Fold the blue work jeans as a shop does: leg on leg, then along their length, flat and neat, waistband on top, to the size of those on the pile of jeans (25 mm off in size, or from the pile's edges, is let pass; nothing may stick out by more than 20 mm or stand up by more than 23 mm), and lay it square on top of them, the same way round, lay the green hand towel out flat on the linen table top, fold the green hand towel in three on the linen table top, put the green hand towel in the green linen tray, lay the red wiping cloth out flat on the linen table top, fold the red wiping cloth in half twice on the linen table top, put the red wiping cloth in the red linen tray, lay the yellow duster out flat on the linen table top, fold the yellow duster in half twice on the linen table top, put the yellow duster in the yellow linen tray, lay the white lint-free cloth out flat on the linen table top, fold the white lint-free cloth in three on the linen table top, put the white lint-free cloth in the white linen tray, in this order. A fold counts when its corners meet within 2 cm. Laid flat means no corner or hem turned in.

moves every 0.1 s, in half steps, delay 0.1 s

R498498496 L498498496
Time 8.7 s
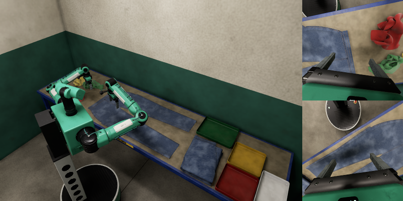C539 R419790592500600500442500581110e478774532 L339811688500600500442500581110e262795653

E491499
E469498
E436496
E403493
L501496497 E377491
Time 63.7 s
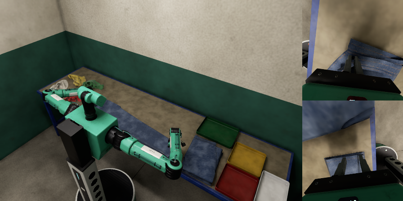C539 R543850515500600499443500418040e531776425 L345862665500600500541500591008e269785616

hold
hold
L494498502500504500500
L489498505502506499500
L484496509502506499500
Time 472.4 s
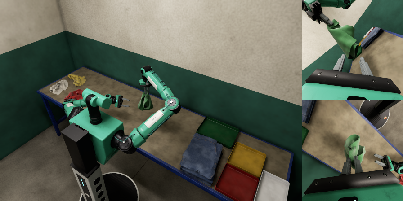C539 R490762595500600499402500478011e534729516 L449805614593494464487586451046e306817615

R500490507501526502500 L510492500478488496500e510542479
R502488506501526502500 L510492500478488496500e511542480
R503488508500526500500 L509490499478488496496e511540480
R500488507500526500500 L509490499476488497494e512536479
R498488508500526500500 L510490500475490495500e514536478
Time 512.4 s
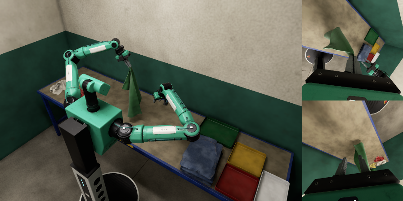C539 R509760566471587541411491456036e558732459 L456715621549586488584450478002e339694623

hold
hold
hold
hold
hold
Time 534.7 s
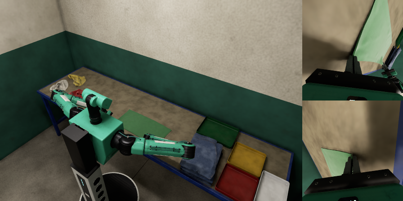C539 R508864545533582547453557433003e558785465 L409865612565574483572433481002e290784614

hold
R501498494
R502498489498498501500 L498496497
R501500484497500502500
R503500486497500502504 L498496497500500500514
R503498491497500502500 L498496497499500503505
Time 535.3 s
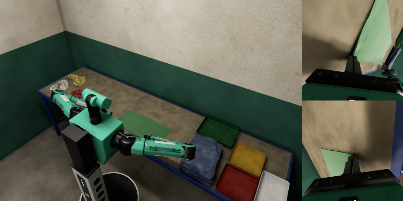C539 R509864542532583545452555432004e558785463 L409864611565574483572433481002e289784613

R501498494497500502506 L496496498
R499498496497500502500 L497498499502500503495
R499498496497500502505 L496498501502500503510
L496496498
R499496496498500501503 L494496499499500503503
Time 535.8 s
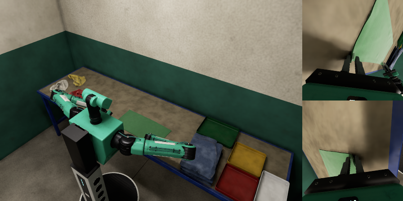C539 R509864541530585543451552430016e558784461 L408864611563576484573435481015e289784613

R505494487495500503500 L485496503501500504500
R513494477492500506500 L476494507502500506503
R514492471492500506500 L470494506502500506500
R513492469492500506505 L470494506502500506500
R514492471492500506500 L470496509502500506500
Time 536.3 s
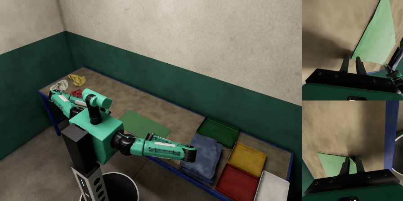C539 R512863537526589538450546427024e558781455 L403863613560579484576438480021e286782611

R513490474490502507500 L474494511503502508505
R510476483491510511500 L484478516505506514500
R507460493490518514505 L492462520506510520500
R503452498489522515500 L499454523509510523500
R504452499487522516500 L499452523509510523505
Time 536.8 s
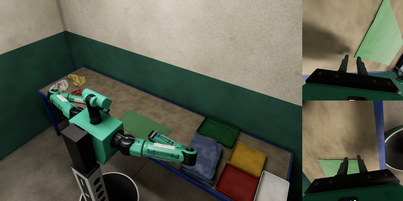C539 R514856532520594528439534429029e557776447 L398857617548586485582449474026e285780609

R504452499489522515500 L497452524509512523500
R504450499489522515505e499472506 L496454522509512523500
R503450501489522515500e502470506 L497454524509512523500
R503454501489520515500 L498454521508510522500
R500472500494512509500 L499470513505506514500
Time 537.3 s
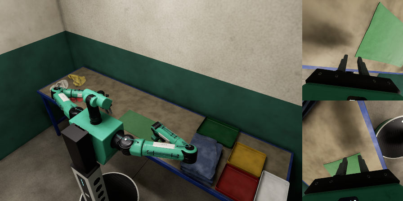C539 R516843533510599514422516440034e557770447 L398845624527595488587470462031e291778615

L499490503502502506505
R498498497500502500500
L499498498500500500497
hold
hold
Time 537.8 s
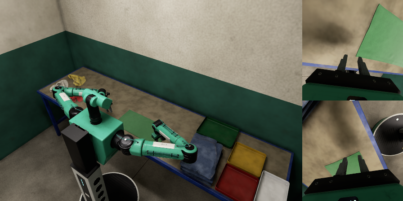C539 R516841533508599511419513443034e557768447 L397842625523597489588475460033e294777617

hold
R491500501498506501500 L524500489503502501500e525496519
R482502502499516503500 L549502479502504503500e553498539
R479504505499524503500 L573504472503504505500e581500554
R475506505499528506500 L588506469503504505500
R469504504499528506500 L593502463503504505500
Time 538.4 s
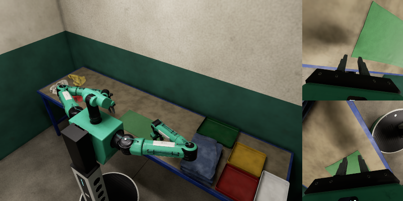C539 R513842533508599510414512450034e557768451 L405843623521597490588477458034e304777624

R468504503499528506503 L592502461505504507503
R467504505499530506500 L590502462505506507500
R467506505499530506496 L592502464505506507496
R469506504499528503500 L593502465503504505500e624500524
R469504504501530504500e500498539 L594502464503504505500
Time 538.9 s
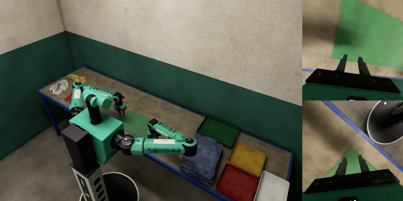C539 R505843535505600507403506478036e559769461 L432844613514599493587484453032e335779637

R470504506499530506500 L593502465503506505500
R468506507499530506500 L593504465505506507500
R466506507499530506500 L591506467505504507500
R467504505499528506500 L593504465505504504503
R467504505499528506500 L592502464505506504500
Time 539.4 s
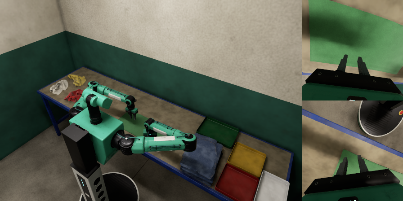C539 R496845537502600505400502506032e559770470 L458846604507600496585492449033e368779638

R467502505499530506500 L592502464503506505496
R468502507499530506500 L593502465505504507500e609498464
R467504505498530504503 L593502465506504505495e609496457
R467506505499530503500 L593502465505504504505e604500450
R466504507501528504496 L590502465503506505500
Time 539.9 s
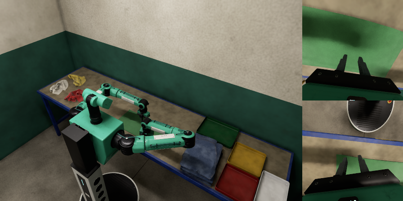C539 R488847539499600503406498533035e558772480 L484847594501600500583499444036e398779630

R466504507499528506500 L590502465503506505500
R467506505499528506500 L587504467505504504500
R475504505501524504500 L572502475505504504500
R481502504499516503500e497502517 L552500481
R488498504498508501500 L525498490
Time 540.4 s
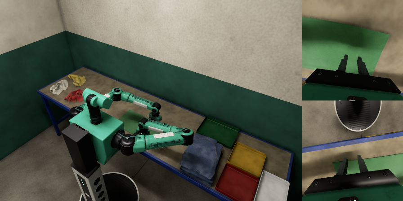C539 R481849540496600503418495556031e557776487 L508848586495600503580506441031e423781613

R494498502500502500503
hold
R497498499500500500496 L497498499
R499498498 L499498498
hold
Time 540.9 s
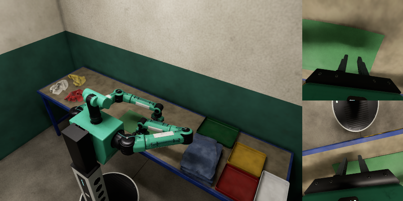C539 R479849541495600503420494559034e557775489 L511848584495600503580506441031e426781611

hold
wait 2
R496498501
L497498502
R496498501
hold
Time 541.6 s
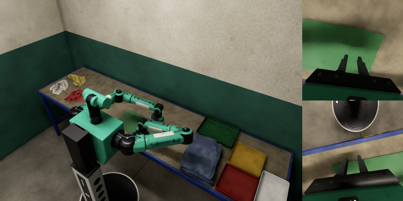C539 R479849541495600503420494559030e557775489 L511848585495600503580506440031e426781611

hold
R497500499
B501499500
B505492500
B513480500
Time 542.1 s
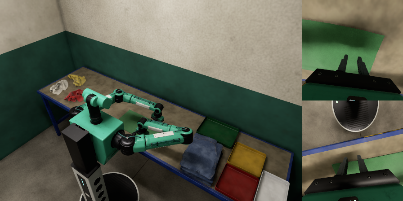C539 R479849541495600503420494559030e557775489 L512848585496600503580506441031e426781611

L503500498 B522468500
B527459500
B529457500
B526462500
B520471499
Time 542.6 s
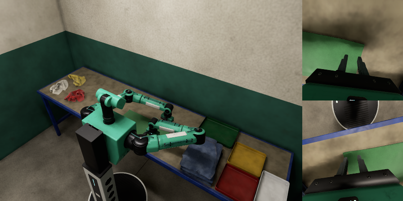C539 R503849541495600503420494559030e577775489 L536849584495600503580506441031e446781610

B510483500
hold
hold
L496496501500500500500
hold
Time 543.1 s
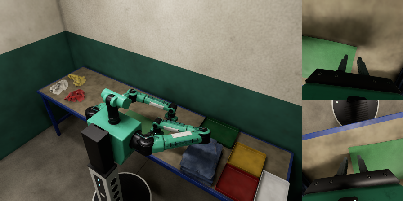C539 R508848540495600503420494559030e587775489 L541848584496600503580505440031e456781611

L503502498
hold
hold
hold
hold
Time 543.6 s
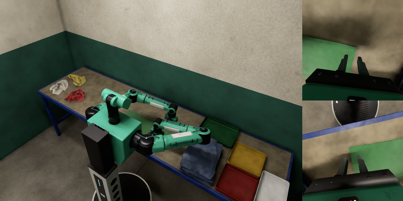C539 R509849540495600503420494559030e587775489 L542848584495600503580506440031e456781610

R497504499 L497504499
R496526501 L496528498
R494550502 L494552499
R492562503501502502500 L493566497500502500500
R493560505503502501500 L495562496
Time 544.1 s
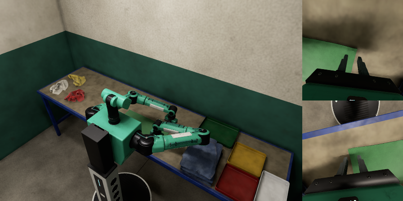C539 R509856541495600503420494560030e587779490 L541856584495600503580506440031e456785609

R494536502 L496536498
L497512499
R497498499
hold
hold
